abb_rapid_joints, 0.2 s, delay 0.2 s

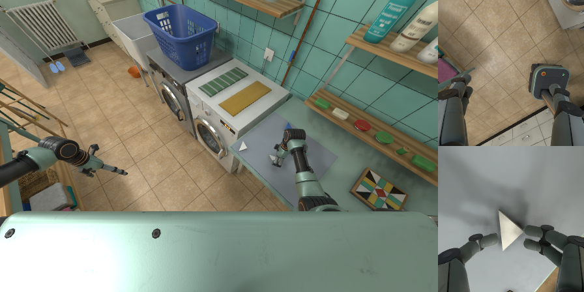R joints 12 13 76 12 -88 -161, 478 -330 30, 0 0 -100, -93 37 0, 38, tips 0 -28 130, 12 27 131, -12 27 131. L joints -30 80 103 73 -63 104, 346 513 156, 0 0 -100, 0 -100 0, 126, tips 0 75 145, 12 -74 147, -12 -74 147. Torso joints 856. Base. Camera 120 3 801, 50 0 -87, 0 -100 0
T_ROB_R: MoveAbsJ [11.6,12.6,76.1,12.3,-88.0,-161.0], vmax, fine, tool0;
T_ROB_R: g_MoveTo 37.6;
T_ROB_R: Set_thumb [0.0,-27.7,129.5];
T_ROB_R: Set_index [11.5,27.4,130.7];
T_ROB_R: Set_middle [-11.5,26.6,130.6];
T_ROB_L: MoveAbsJ [-29.7,79.7,103.1,73.0,-63.4,104.4], vmax, fine, tool0;
T_ROB_L: g_MoveTo 126.1;
T_ROB_L: Set_thumb [0.0,75.1,145.5];
T_ROB_L: Set_index [11.5,-74.1,146.5];
T_ROB_L: Set_middle [-11.5,-74.1,146.5];
Set_torso [856.0];
Set_base [0.0,0.0,0.0];

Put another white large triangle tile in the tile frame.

T_ROB_R: MoveAbsJ [11.8,12.4,75.6,12.1,-87.5,-161.2], vmax, fine, tool0;
T_ROB_R: Set_thumb [0.0,-27.6,129.6];
T_ROB_R: Set_index [11.5,27.5,130.6];
T_ROB_R: Set_middle [-11.5,25.8,130.5];
T_ROB_L: MoveAbsJ [-29.6,79.6,103.0,72.9,-63.6,104.3], vmax, fine, tool0;
Set_base [0.1,0.1,0.0];
